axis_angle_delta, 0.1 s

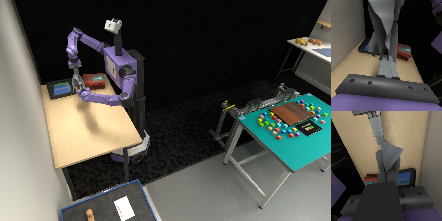R 418 -39 1184, 0 0 -100, 100 -9 0, 7. L 418 36 1089, -8 -96 -26, -100 9 0, 2. Base. Camera 761 1651 2219, -47 -60 -65, -83 56 8

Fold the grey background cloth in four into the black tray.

right position: 0.0 0.0 0.0; gripper: 0.5
left position: 0.4 1.5 1.7; rotation: 1.00 -0.07 0.00 9.6; gripper: 0.0
